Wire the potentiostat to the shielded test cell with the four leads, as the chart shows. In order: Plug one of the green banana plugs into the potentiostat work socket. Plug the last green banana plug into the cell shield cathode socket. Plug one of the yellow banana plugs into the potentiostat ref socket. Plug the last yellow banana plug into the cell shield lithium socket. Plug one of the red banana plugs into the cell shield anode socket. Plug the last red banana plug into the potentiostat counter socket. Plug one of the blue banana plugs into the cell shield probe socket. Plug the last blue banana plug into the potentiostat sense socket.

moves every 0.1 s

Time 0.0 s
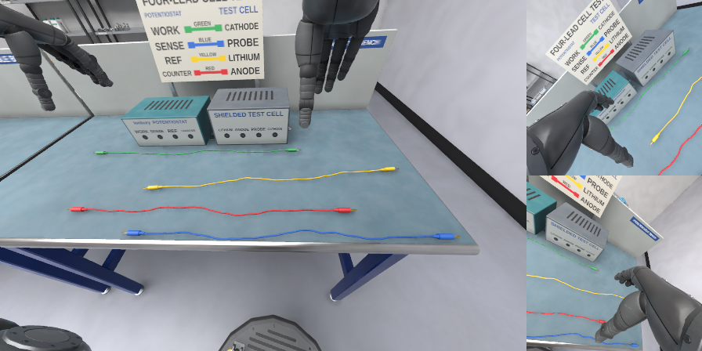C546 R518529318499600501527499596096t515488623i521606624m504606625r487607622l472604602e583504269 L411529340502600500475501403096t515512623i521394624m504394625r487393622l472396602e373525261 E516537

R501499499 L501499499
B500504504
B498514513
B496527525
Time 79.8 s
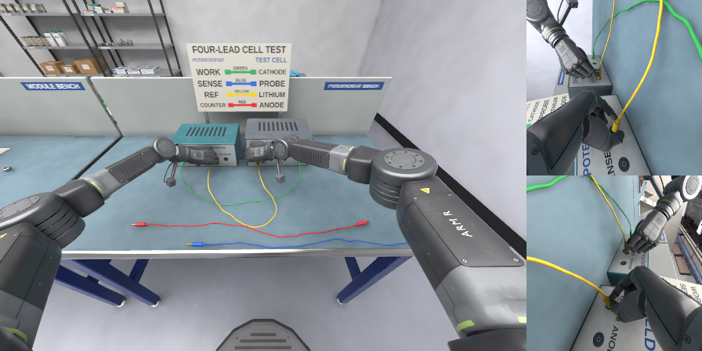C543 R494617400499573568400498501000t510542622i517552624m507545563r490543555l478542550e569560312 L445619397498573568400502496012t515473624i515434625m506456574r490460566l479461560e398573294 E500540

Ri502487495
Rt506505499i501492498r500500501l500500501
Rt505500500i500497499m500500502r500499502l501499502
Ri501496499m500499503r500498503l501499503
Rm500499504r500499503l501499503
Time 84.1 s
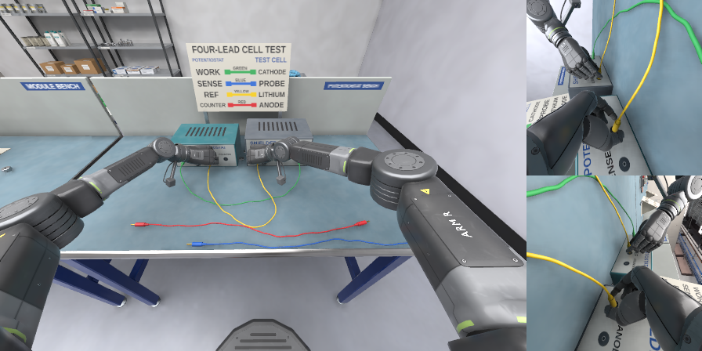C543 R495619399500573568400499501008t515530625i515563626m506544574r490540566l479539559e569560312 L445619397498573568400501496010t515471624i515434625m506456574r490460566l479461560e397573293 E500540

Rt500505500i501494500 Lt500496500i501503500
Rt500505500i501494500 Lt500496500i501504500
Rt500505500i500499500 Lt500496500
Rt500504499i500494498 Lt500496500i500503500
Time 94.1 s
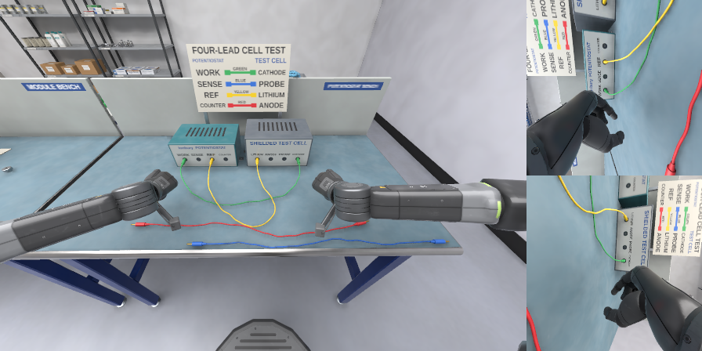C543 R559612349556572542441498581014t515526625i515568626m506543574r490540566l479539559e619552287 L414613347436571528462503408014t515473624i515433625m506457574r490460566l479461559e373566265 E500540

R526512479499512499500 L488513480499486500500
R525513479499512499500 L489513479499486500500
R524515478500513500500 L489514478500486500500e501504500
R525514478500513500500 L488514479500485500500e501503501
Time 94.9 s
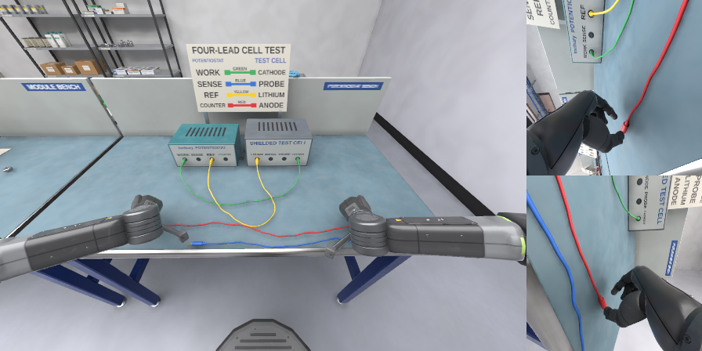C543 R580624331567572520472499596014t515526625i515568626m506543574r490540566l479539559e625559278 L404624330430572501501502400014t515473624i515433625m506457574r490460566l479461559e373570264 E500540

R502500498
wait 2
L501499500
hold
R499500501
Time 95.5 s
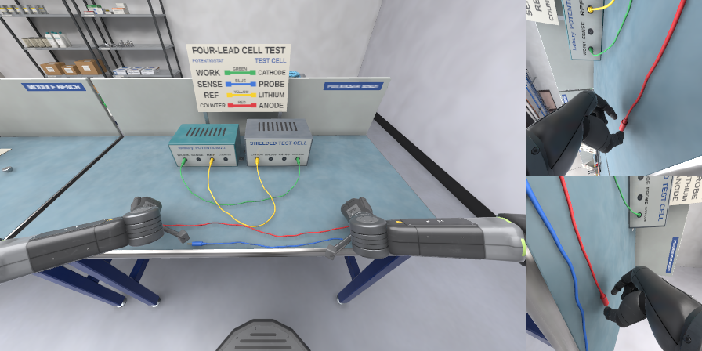C543 R581624331567572519473499596014t515526625i515568626m506543574r490540566l479539559e626559278 L403625330430572500502502400014t515473624i515433625m506457574r490460566l479461559e373570264 E500540

L500500500
hold
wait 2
R501500500
R501501500 L501501500
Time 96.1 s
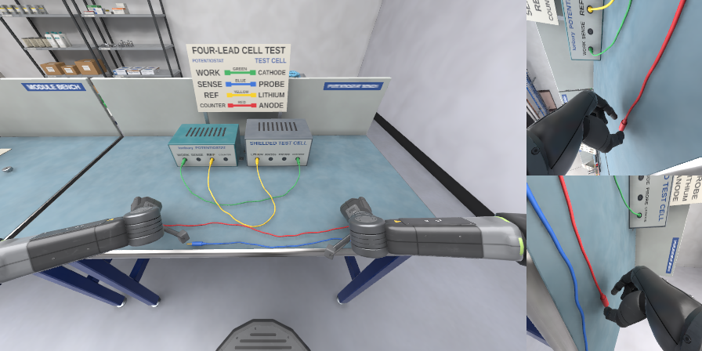C543 R581624331567572519473499596014t515526625i515568626m506543574r490540566l479539559e625559278 L403625330430572500502502400014t515473624i515433625m506457574r490460566l479461559e373570264 E500540

R502503500 L501502500
R502504499 L501503500
R501504499 L500503500
R501503499 L500503499
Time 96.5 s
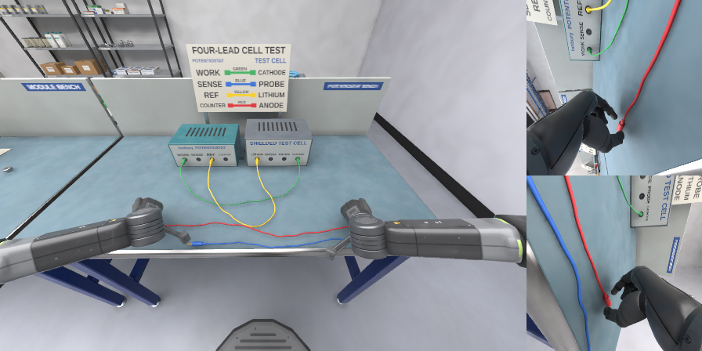C543 R581626331567572519473499596014t515526625i515568626m506543574r490540566l479539559e625560278 L404626330430572500502502400014t515473624i515433625m506457574r490460566l479461559e373571265 E500540

R500503500 L500502499
R500503499 L500502500
R500502499 L500502500
hold
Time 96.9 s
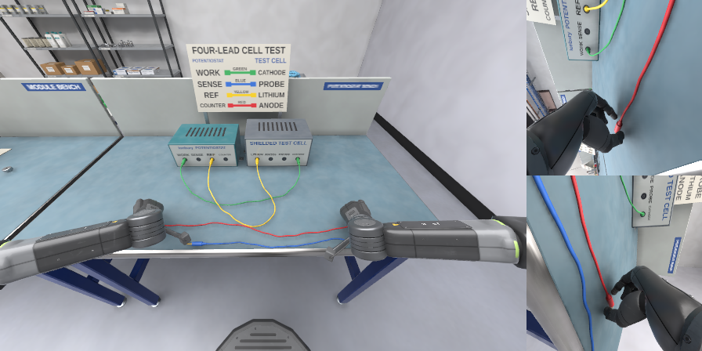C543 R581627331567572519473499596014t515526625i515568626m506543574r490540566l479539559e625561278 L404628330430572500502502400014t515473624i515433625m506457574r490460566l479461559e373571265 E500540

hold
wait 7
R500500500t500506500i500494500 Lt500496500i500505500
R500501500 L499500500
Rt500506500i500494500 Li500505500
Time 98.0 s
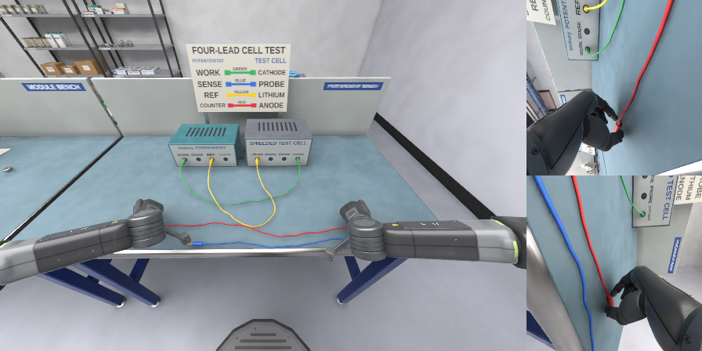C543 R581628331567572519473499596007t515531625i515563626m506543574r490540566l479539559e625561278 L403628330430572500502502400008t515470624i516437626m506457574r490460566l479461559e373571265 E500540

Rt500506500i501493500 Lt500497500i500505500
Rt500505500i501493500 L501499499t500497500i500505500
Rt500506500i501492500 Li501506500
Rt500502499i501495499 Lt500497501i501506500
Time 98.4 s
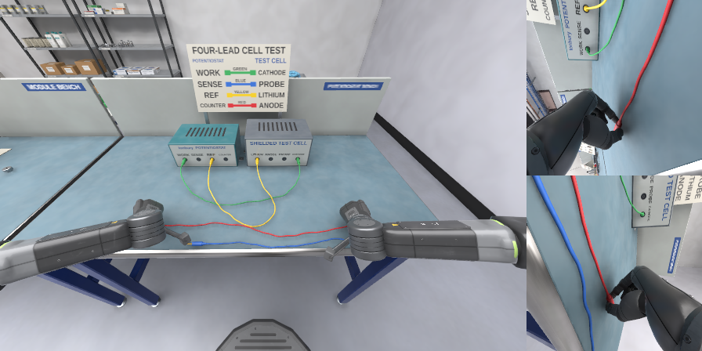C543 R581627331567572519473499596001t515535625i515559627m506543574r490540566l479539559e625561278 L403628330430572500502502400004t515467624i516442626m506456574r490460566l479461559e373571265 E500540

Rt501509497i502489496m500500499r500500499 Lt500497500i500502499
Rt502516494i503483493m500500497r500500497l500501498 Li501505498
Rt503520492i504480491l501500497 Lt501491497i502511496m500500497r500499498l500499498
Rm500500497r500500497l501501497 Li502512496r500500497l501500497
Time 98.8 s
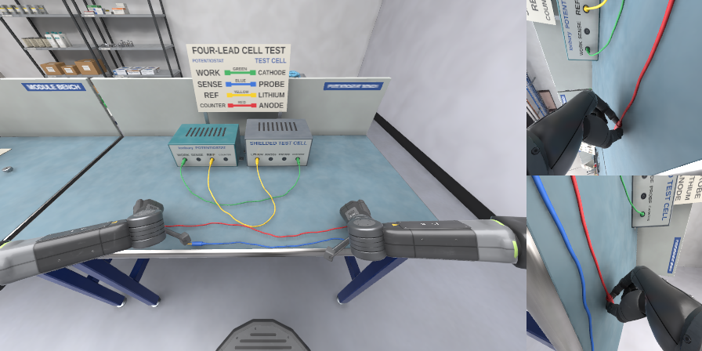C543 R581627332567571520473499596000t515536624i517558626m506543571r490540563l479539557e625561278 L404628330430572500502502400002t515467624i516444625m506456573r490459565l479461558e373571265 E500540

Rt502520493i503480492m500500497r500500497l501501498 Lt501493497i501509497m500500497r500500497l501499497
R500502498t502519493m500500497r500500497l500500498 Lm500500497r500500497l501499498
Rm500500497r500500497l500500498 Lt501492498i501507498m500500497r500500497l500500498
Rt502516494i503482493m500500497r500500497l500500498 Lt501492498m500500497r500500497l500500498
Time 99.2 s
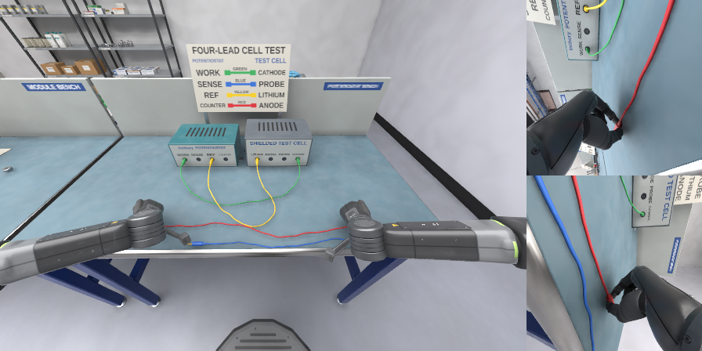C543 R581627331567572520473499596000t515536624i516558626m506544568r490540560l479540554e625561278 L404628330430572500502502400002t515467624i516444625m506456569r490460561l479460555e373571265 E500540

Rt503518493i504480492m500500497l500501498
Rt503519493m500500497r500501498l500501498 Lm500500497r500499497l500499498
R499495500499498500500i503479492m500500497 L501494501500502500500
R496487500499495501500m500501498r499501498l500501499 L504483502500505500500
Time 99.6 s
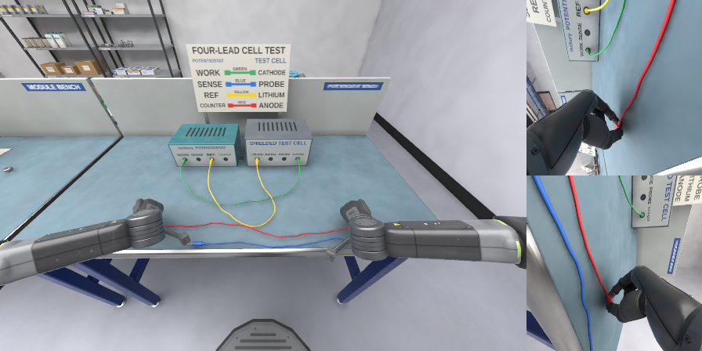C543 R581626331567572520471500596000t514536624i517558626m506544564r491541557l479541552e625561278 L404627330430572501500502400002t515467624i516444626m506456566r490459558l479459553e373571264 E500540

R495479504500493500500 L506477504500508500500m500500497r499499498l500499498
R493480506500492500500t503514496i502485495m500501499r499501499l500501499 L507479506500510500500
R493483508500491500500t503509498i502490497r500502499 L507484508500511500500
R492484511500491501500 L507486511500512500500m500499499r500498499
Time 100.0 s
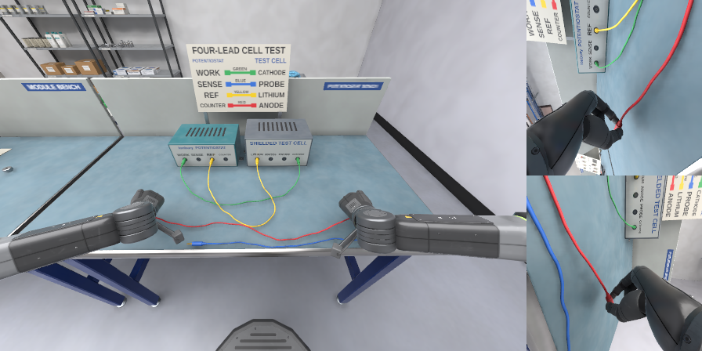C543 R578618335564572528460499592001t516535625i516558626m506545563r490543556l478542551e627557275 L407619333431572512485502401002t515467624i516444626m506456564r490458556l478458551e371568262 E500540

R491486515500491501500e500489500 L508487514500512500500
R490487518500491500500t501510497 L508487517500511500500
R489488520500491500500 L507488518500511500500
R488488522500491500500 L507489519500511500500
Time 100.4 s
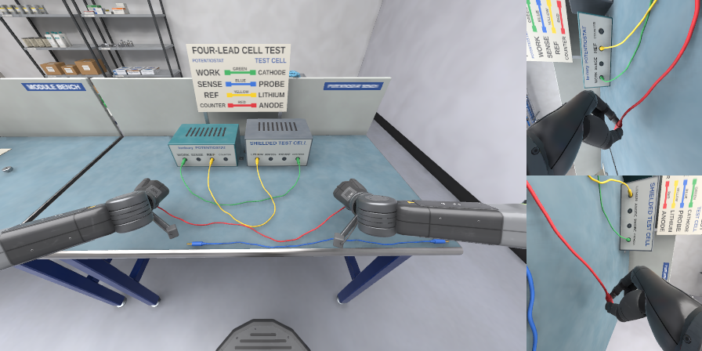C543 R573613343559572536449499586001t516535625i516558626m506545563r490543556l478542551e627553276 L410614341434571523469502405003t515467624i516444626m506455563r490457556l478458551e371566262 E500540

R487489523500491500500 L508489520500511499500
R487489524500491500500 L509490522500511499500
R488489524500491501500t501511497i501489496 L509491523500511500500t501491497i501508497
R488490524500491501500t501510497 L509491523500511500500t502489497i502510497e502495507
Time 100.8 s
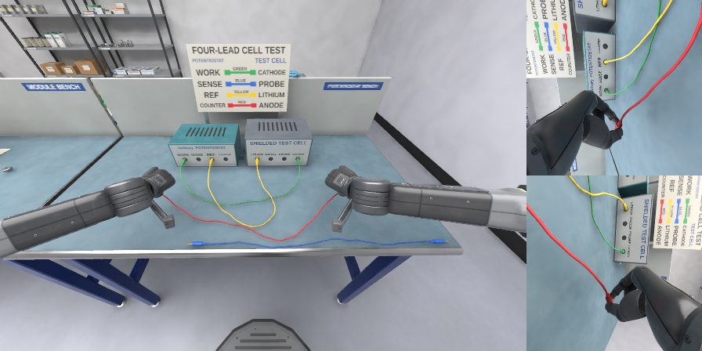C543 R568609353554572543438500578001t516535625i516558626m506545563r490543556l478542551e624551279 L414610351438572532454501411002t515467624i516444626m506455563r490457556l478458551e372565264 E500540

R488492523501491500500t501512496i501488496 L509492522501511500500t502487496i502512496e502494507
R487493522501491500500t501514495i502486495 L509494521501511500500t502486496i502514495
R486494521500491501500t501512496i502488496e490493511 L509495519500511500500t502484495i503516494
R485496519500491501500t501510497i502490497 L509494518500511500500t502490497i502510496m500500499
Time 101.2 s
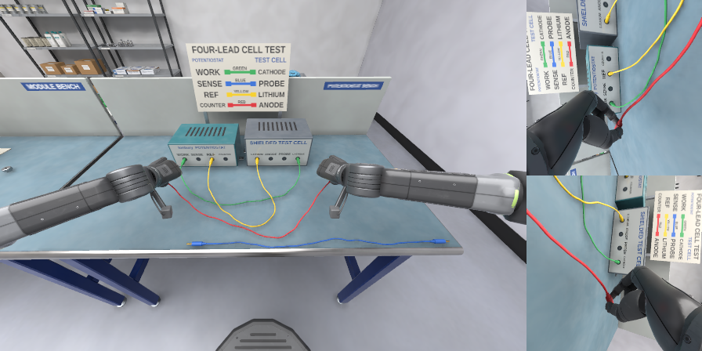C543 R561606363548572550428499570001t516536625i516558626m507545563r490543556l478542551e621549283 L418608360444572542441501419001t515466624i517444626m506455563r490457556l478458551e373563267 E500540

R484498517501491500500 L510495517501512500500t501492498i501508497
R484499514501491500500t501511497i502489496 L511497515501511499500
R484498513500490500500t501510497 L512497512500511499500t501493498
R483499511500490500500 L513497511500511500500
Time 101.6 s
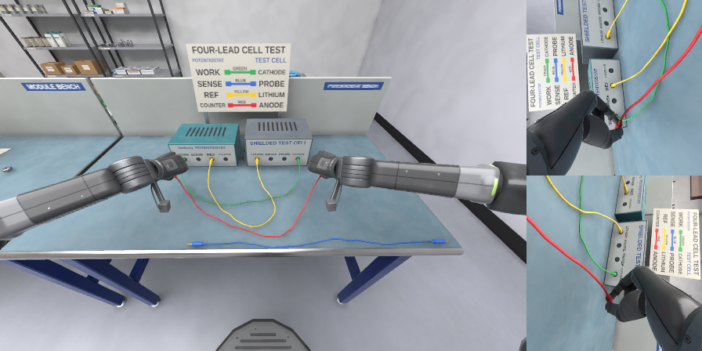C543 R554606370541572556419500559001t516535625i516558626m507545563r490543556l478542551e617548288 L423607367452572551429502430002t515466624i516444626m506455562r490457556l478458551e374562270 E500540

R480500510500490501500i501490497 L514498510500511500500
R478501510500490501500 L516499510500511500500
R477501510500490500500 L518500509500512500500
R477500510501490500500 L519500508501512500500
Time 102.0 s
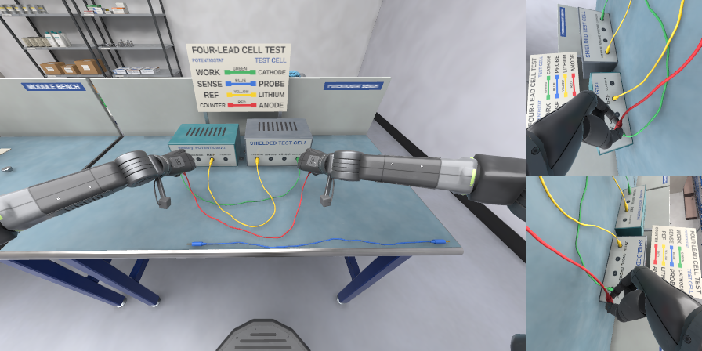C543 R544607375532572561412499547001t516535625i516558626m507545563r490543556l478542551e613547292 L430607371461572558418501443002t515467624i516444626m506455562r490457556l478458551e376562273 E500540

R477500509501490501500e485494512 L520500508501511500500
R476499508500490501500e486493511 L521500508500511500500
R477499508500490500500 L520500508500511500500
R477501508500490500500 L519501508500511500500
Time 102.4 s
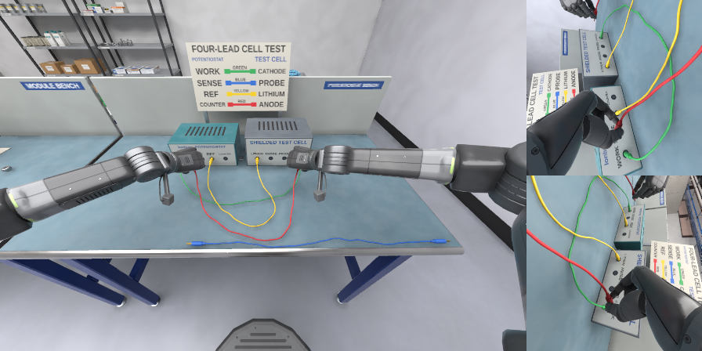C543 R534607378523572565406499534001t516535625i516558626m507545563r490543556l478542551e607545297 L438607375471572563410501457002t515467624i516444626m506455562r490457556l478458551e379561277 E500540

R477500508501490500500 L520499509500511500500
R477500508500490500500 L521500509500511500500
R479501509500490500500 L520501510500511500500e511493514
R480501510500490501500 L519502511500511500500
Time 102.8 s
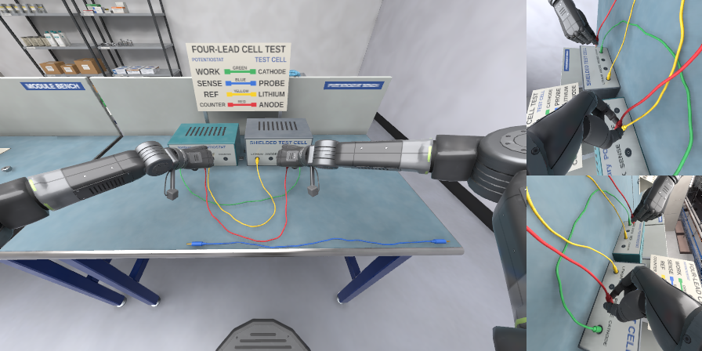C543 R524608383513572568402499520001t516535625i516558626m507545563r490543556l478542551e599543301 L447608380481572567404501472002t515467624i516444626m506455562r490457556l478458551e383560283 E500540

R481503510500490501500 L518503511500511500500
R482506510500492500500 L517504511500510500500
R482509510500493500500 L517507512501510499500
R483513510500493500500 L517511513501509499500
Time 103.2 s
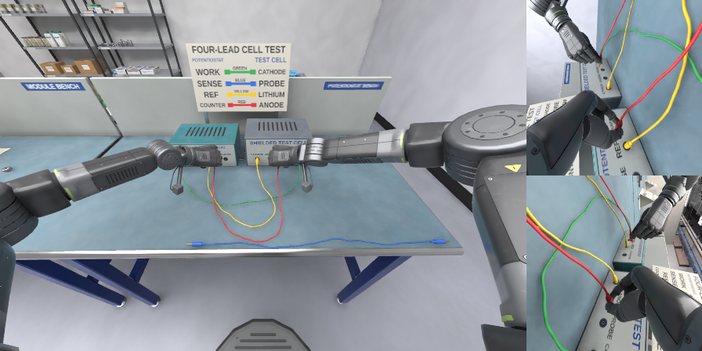C543 R515612387504573569400499508001t516535625i516558626m507545563r490543556l478542551e587537306 L455612386492572569401502487002t515467624i516444626m506455562r490457556l478458551e389560289 E500540

R484514512501493501500 L516515514500509500500
R485515512501493501500e456496511 L516517514500509501500
R489513508500495500500e467502508 L513515511500507500500
Re485503504 L507507505501504500500
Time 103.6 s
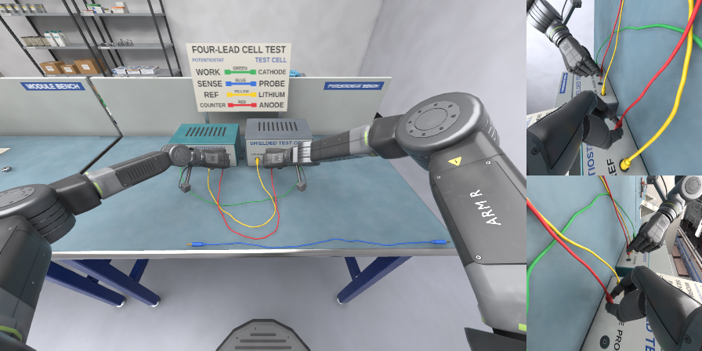C543 R510618392498572569400498499001t516535625i516558626m507545563r490543556l478542551e571535309 L460618391500572569400502497002t515467624i516444626m506455562r490457556l478458551e397567294 E500540

R500501499500499500500
hold
hold
hold
hold
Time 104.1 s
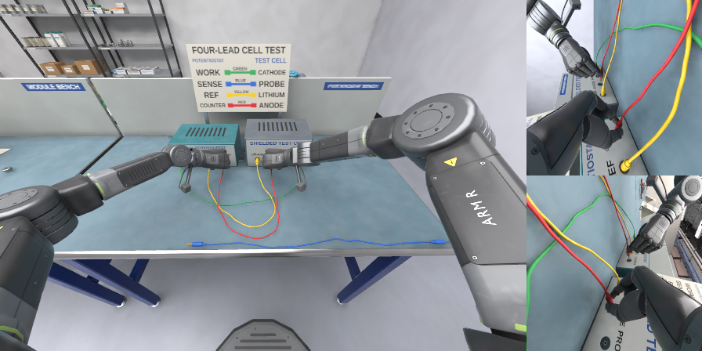C543 R510618392498572569400498498001t516535625i516558626m507545563r490543556l478542551e570535310 L460619391500571570400502498002t515467624i516444626m506455562r490457556l478458551e397568295 E500540

hold
R501498498
R501498497 L502497498
R502498497
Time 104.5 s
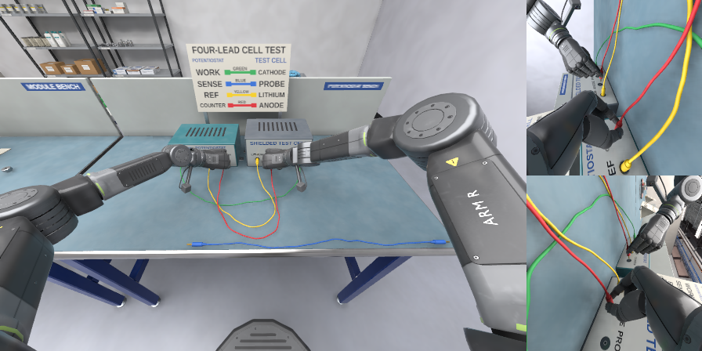C543 R510618392498572569400498498001t516535625i516558626m507545563r490543556l478542551e570535310 L461618391500571570400502498002t515467624i516444626m506455562r490457556l478458551e397568294 E500540

hold
hold
hold
R500499499 L500499499499500500500
R500498500t500510497e497501501
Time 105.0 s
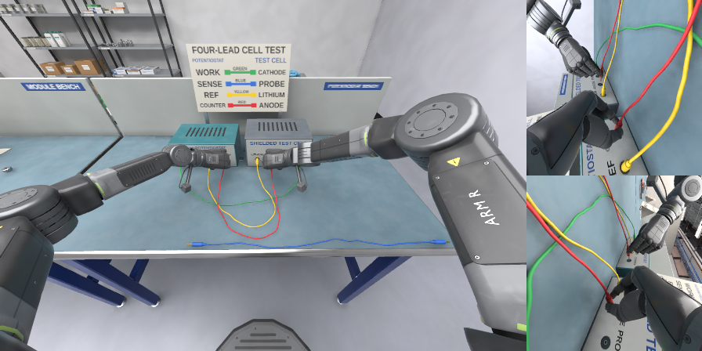C543 R510618392498572569400498499001t516535625i516558626m507545563r490543556l478542551e570535310 L461618391500572570400502498002t515467624i516444626m506455562r490457556l478458551e397568295 E500540

R501498502500499500500e496500500 L501499500499500500500
R501498503e496503502
R501498503500499500500e498503501 L501498500499500500500
R501497502500499500500e498502501 L501498501499500500500
